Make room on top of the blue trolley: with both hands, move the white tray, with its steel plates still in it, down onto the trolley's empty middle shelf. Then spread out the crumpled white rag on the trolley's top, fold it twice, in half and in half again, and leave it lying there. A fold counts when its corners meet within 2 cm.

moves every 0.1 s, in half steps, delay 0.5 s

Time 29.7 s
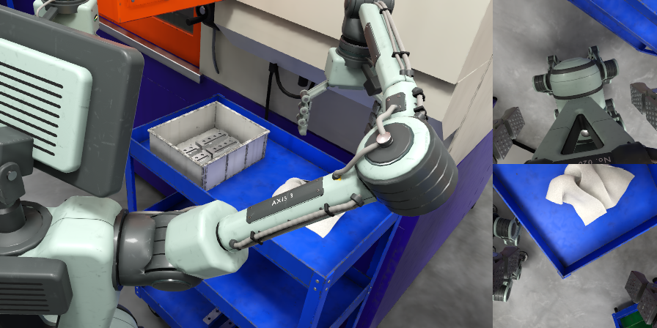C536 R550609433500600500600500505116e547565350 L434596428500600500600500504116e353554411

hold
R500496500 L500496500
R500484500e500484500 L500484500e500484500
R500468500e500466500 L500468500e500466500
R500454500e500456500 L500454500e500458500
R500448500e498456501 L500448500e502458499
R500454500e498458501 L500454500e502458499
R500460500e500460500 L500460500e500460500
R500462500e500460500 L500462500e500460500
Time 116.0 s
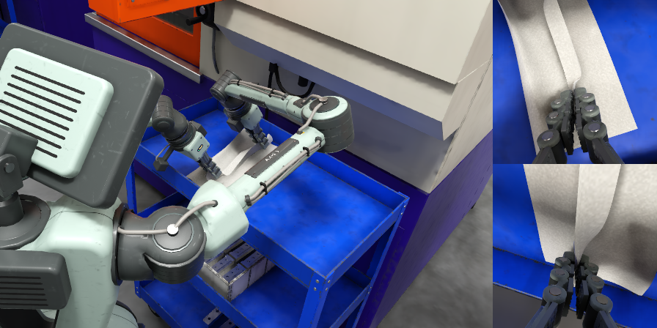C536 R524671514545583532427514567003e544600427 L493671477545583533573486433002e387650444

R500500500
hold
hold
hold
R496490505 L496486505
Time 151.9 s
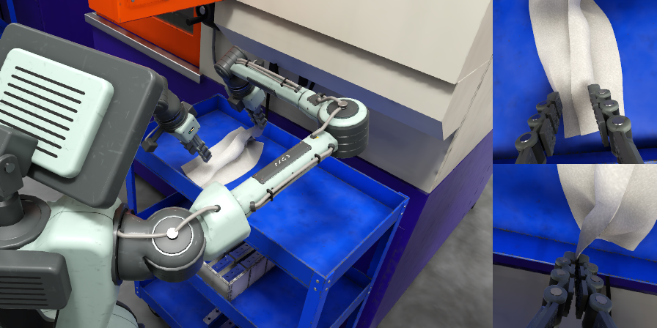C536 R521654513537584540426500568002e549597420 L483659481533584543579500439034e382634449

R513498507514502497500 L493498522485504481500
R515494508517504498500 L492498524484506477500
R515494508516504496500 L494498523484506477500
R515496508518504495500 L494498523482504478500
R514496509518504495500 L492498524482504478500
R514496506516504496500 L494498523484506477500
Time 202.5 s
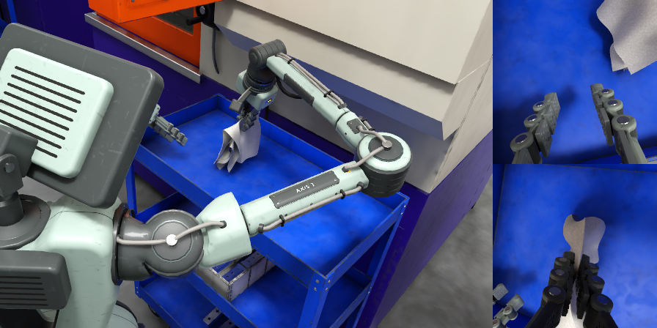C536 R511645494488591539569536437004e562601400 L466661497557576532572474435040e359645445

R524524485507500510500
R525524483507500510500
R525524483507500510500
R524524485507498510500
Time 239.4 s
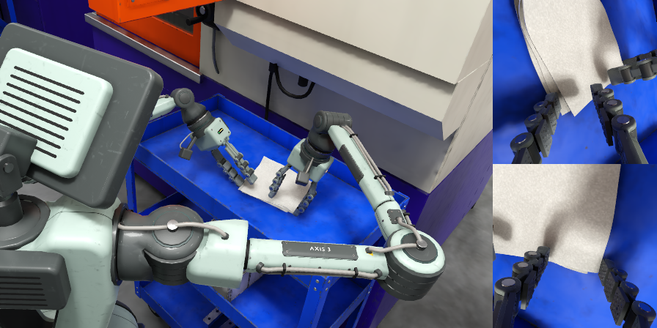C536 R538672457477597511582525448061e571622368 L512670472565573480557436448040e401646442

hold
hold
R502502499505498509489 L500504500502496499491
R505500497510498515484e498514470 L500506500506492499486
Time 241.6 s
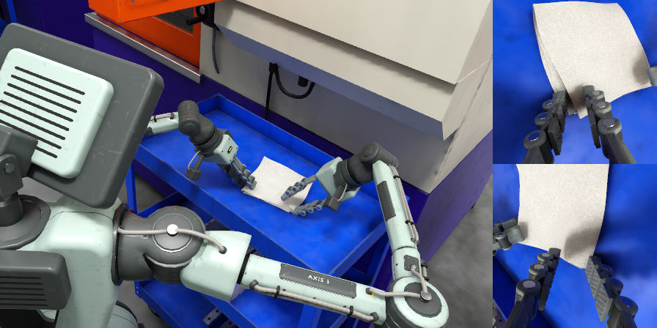C536 R543671454446578530566562458037e569630351 L513672470555581520574463444022e398643444

L508502494505500504500e511486499
L506502495506500503500
L505502497507500505500
L507504496505500504500
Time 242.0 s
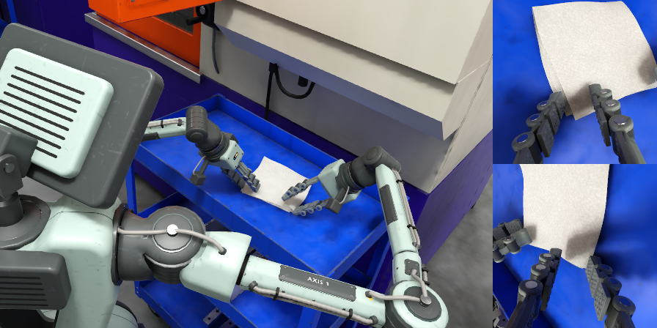C536 R543671454444576532565564459034e569631350 L514672470549582529578473443036e401640444

L505504497502500504500
hold
L500502500
hold
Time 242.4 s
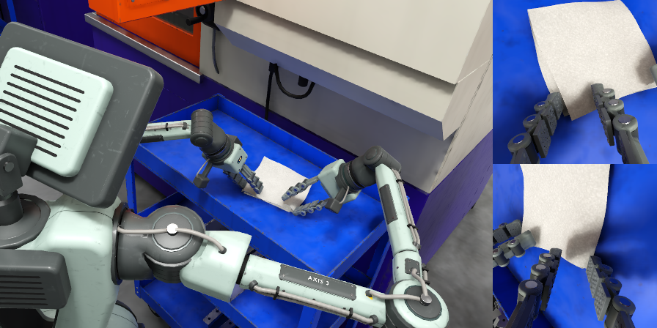C536 R543671454444577532565564459034e569631350 L516672468546582533579479442042e404637444

L498502501499500498500
L496500505493502495500
L493498508486504491500
L489494510484506490500
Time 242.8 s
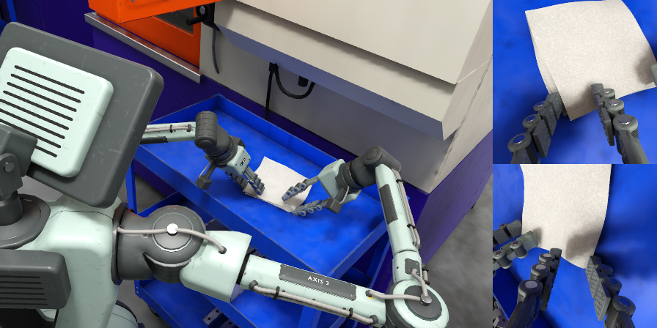C536 R543671454444577532565564459034e569631350 L516672468545583534579481442042e405636443

L489492510484506490500
L489490510482506491500
L488488511480508492500
L487484514479510490500
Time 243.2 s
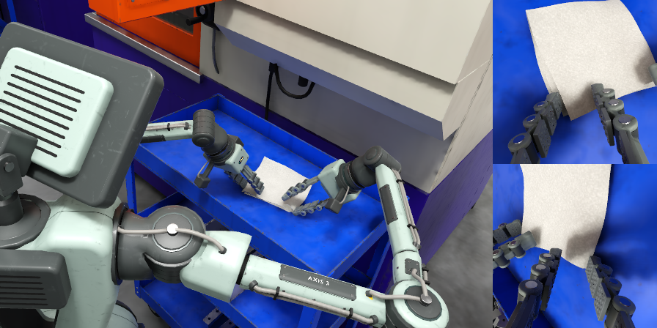C536 R543671454444577532565564459034e569631350 L516672469547583531578477442041e404637444

L486482516477512490500
L486480516477512490500
L486480516477512490500
L486482516476512492500
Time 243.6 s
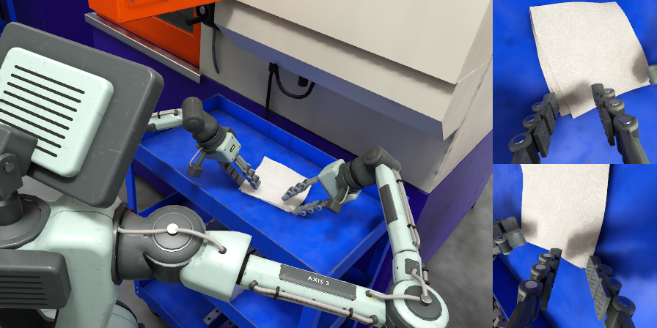C536 R543671454444577532565564459034e569631350 L513670471554582517573464442042e399640444

L487482514477510491500
L493488508487506493500
hold
L502500499
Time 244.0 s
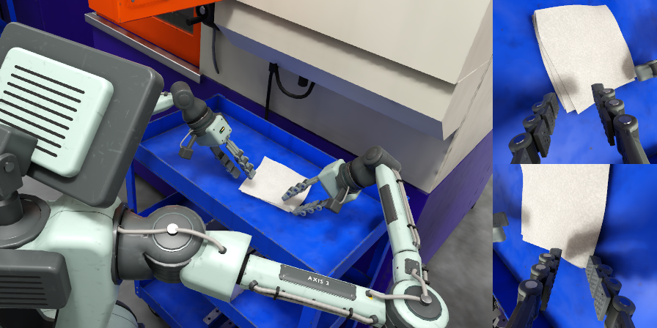C536 R543671454444577532565564459034e569631350 L510666474561579497565448444042e397642444

hold
R502500499 L500500500500500500493
R503492496499502498500 L502502499497496499500
R503484494500502496500 L504504495494492497500
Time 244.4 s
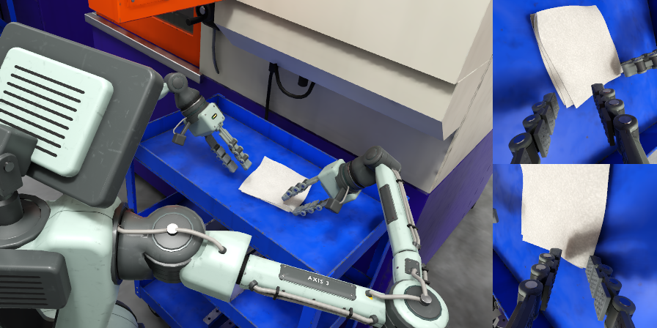C536 R543671454444577532565564459034e569631350 L508662476565574483558438447042e399642444

R501478497501502493500 L506504495493490495500
R496476509503504492500e500506504 L508504494493490495500
R488474529502506487500 L510506493492490493500
R477474546504506482500 L509508491492488493500
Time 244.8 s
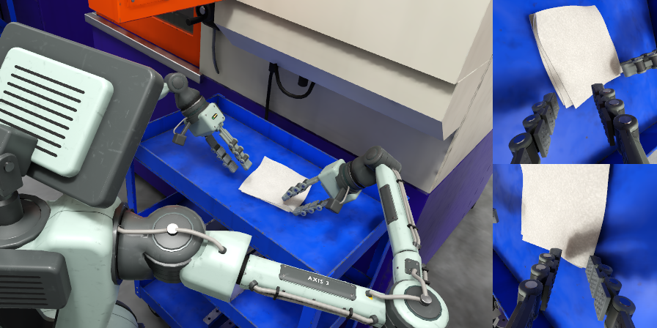C536 R544671454444577532565564459035e569631350 L508663476565574483558438448042e399642444

R468474564505506479500 L510508493492488493500
R465476575507506478500 L511508492492488493500
R461484577507506478500 L510510493493490495500
R461488572507506478500 L508508494494494497500
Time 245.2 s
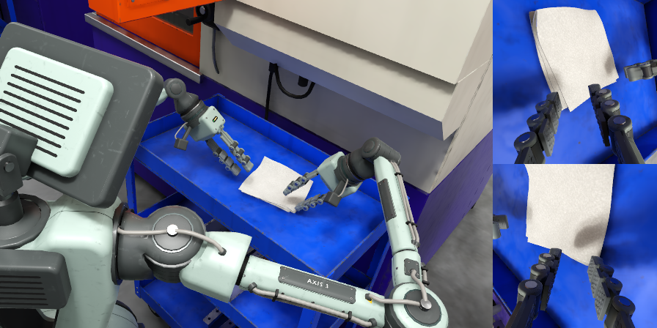C536 R543665456451580535568560457035e569631351 L510664475569570484559432457035e397646443

R461498568508506480500 L504506495496496497500
R463506564509504482500 L504506498e496500502
R463508562507504483500 L502504499
R467510558506504486500 L502504499
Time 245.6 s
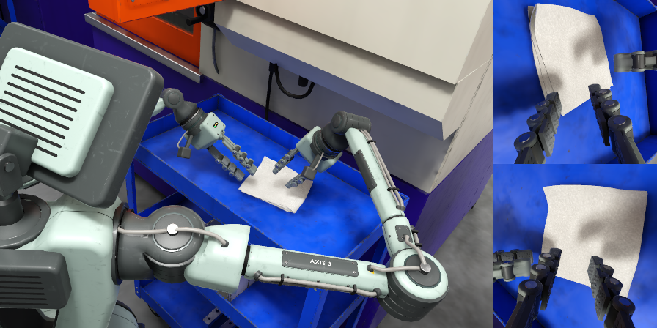C536 R536661469465585539574551456035e571626361 L512665473574566487559427466035e396650442

R480506535504502491500
R494502510503500496500
hold
hold
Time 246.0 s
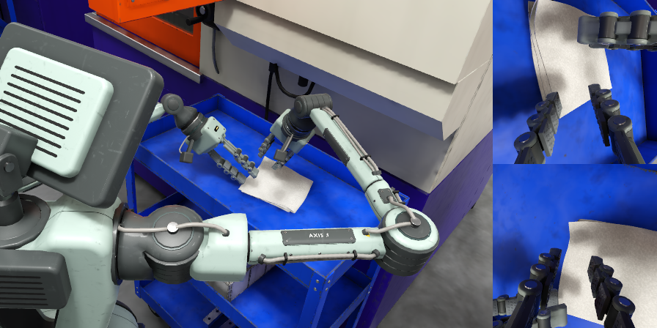C536 R526661486481587545580540456035e570618380 L513667472575565487559426469035e395652442

hold
hold
hold
R503502501
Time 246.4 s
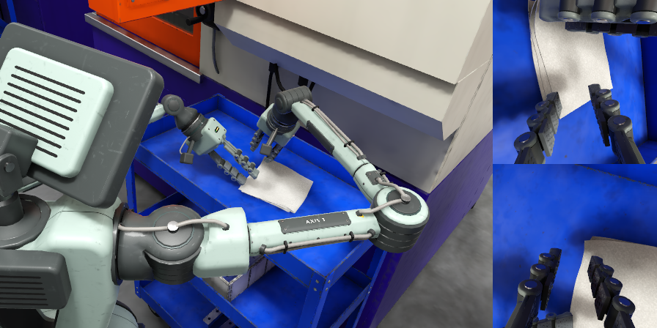C536 R524661491485587547582537456035e569617386 L513667472575565487559426469035e395652442

hold
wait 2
R499502503 L500504500
R499506507 L500508500
R498508510 L500510500
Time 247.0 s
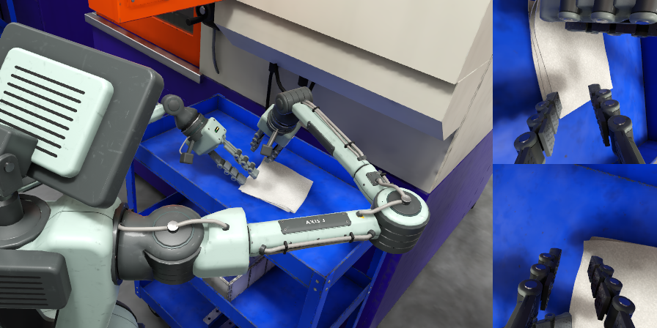C536 R524662491485587547582538456035e569617385 L513667472575565487559426469035e395652442

R498506510 L502510499
R498506510 L502510499
R498508510 L502508499
R500510509 L500506500
R503512510
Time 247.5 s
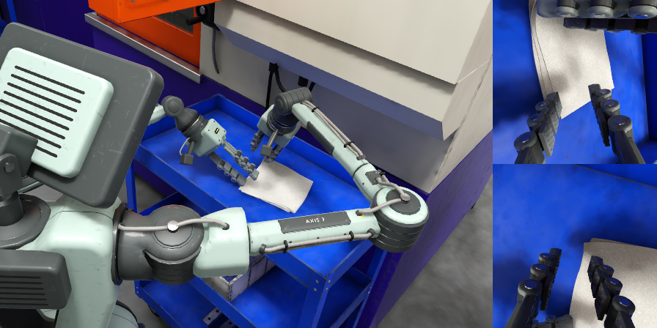C536 R524663492485587547582538456035e569617386 L513668472575565487559426469035e395652442

R503512510
R502512508
R502512508
R505510509
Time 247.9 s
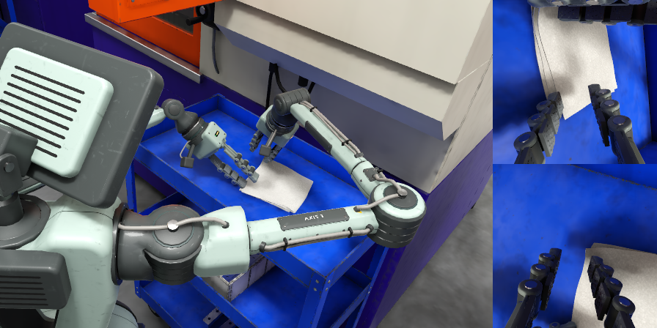C536 R523664494485587547582538456035e568616388 L513670472575565487559426469035e395653441

R504508507 L500502500
R504508507
R504506507
R503504505
